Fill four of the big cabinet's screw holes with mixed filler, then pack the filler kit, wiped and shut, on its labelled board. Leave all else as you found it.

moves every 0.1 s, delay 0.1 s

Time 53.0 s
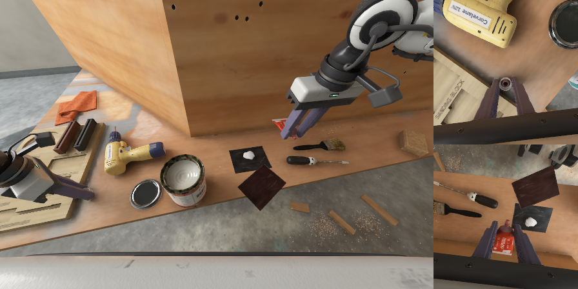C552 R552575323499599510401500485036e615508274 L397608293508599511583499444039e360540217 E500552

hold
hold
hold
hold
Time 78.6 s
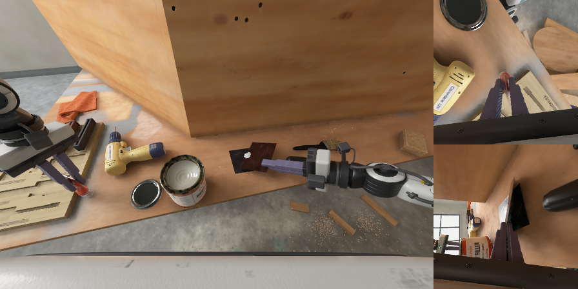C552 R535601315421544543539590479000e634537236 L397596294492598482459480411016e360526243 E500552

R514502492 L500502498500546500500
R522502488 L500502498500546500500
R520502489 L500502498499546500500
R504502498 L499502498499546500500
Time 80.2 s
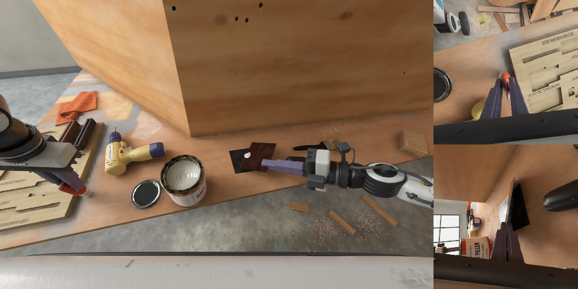C552 R535601315421544543539590479000e634537236 L397594293480598497403480486016e360528239 E500552

R515502493e501493486 L499500501500454500500
R523502488 L499499501500454500500
R520502488 L499500500500454500500
R504502498 L498500501500454501500
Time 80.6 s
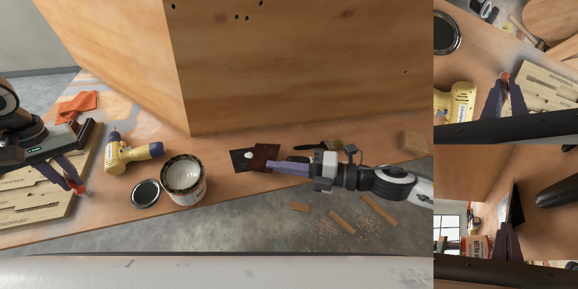C552 R541601312421544543539590479000e634535233 L397593294487598485436480426016e361525244 E500552

R488502507 L499500501500454500500
R480502511 L499500501500455500500
R481502510 L498501501500455500500
R497502501 L498500501500454501500
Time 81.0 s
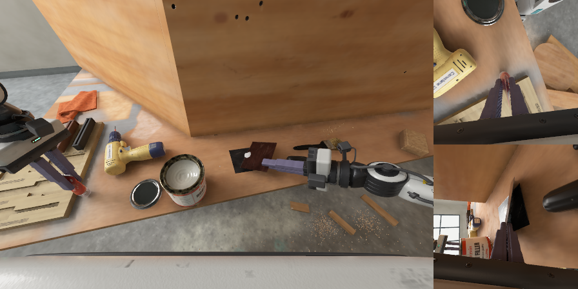C552 R535601315421544543539590479000e634536236 L396593294500598480500480402016e360526242 E500552

R515502492 L499500499500454500500
R523502488 L499500498500454500500
R520502489 L499500499500454500500
R504502498 L499500500500455500500
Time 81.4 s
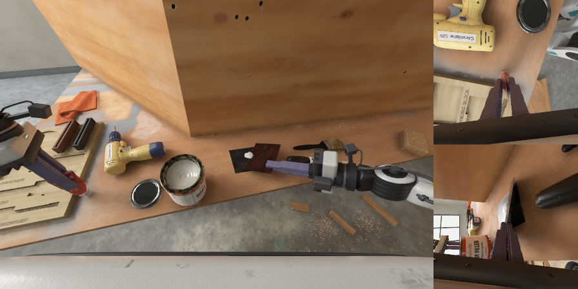C552 R541601312421544543539590479000e634535233 L396593294513598485564480426016e359530235 E500552

R488502507e500503503 L499500499500455500500e500513478
R480502511 L499500499500454500500
R481502509 L500500499500456500500
R498502501 L500501498499464500500
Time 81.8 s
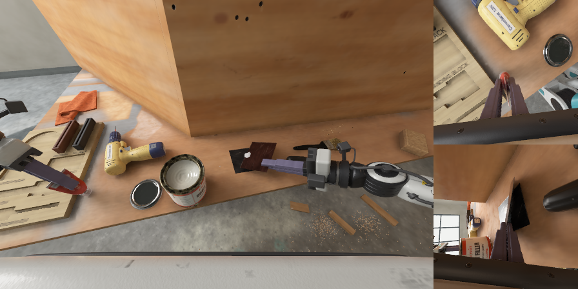C552 R535601315421545543539590479000e634537236 L395594293520598498597480485015e359535225 E500552

R515502492 L500500499499474500500
R523502488 L500500500500486500500
R521502489
R505502498
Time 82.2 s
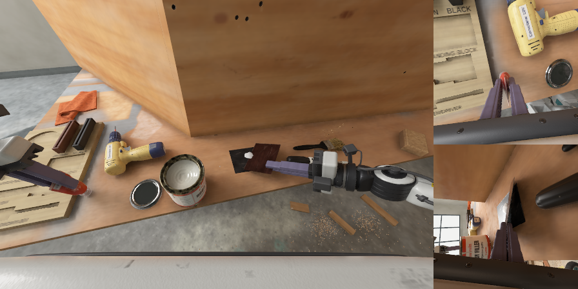C552 R541601312421544543539590479000e634535233 L395594293519598504596480518015e360538219 E500552

R488502507
R480502511 L500500500
R482502510
R498502501
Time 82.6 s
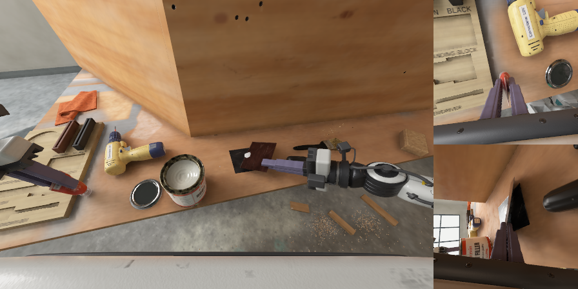C552 R535601315421544543539590479000e634537236 L395594293519598504596480518015e360538219 E500552

R515502492
R523502488
R521502489
R505502498
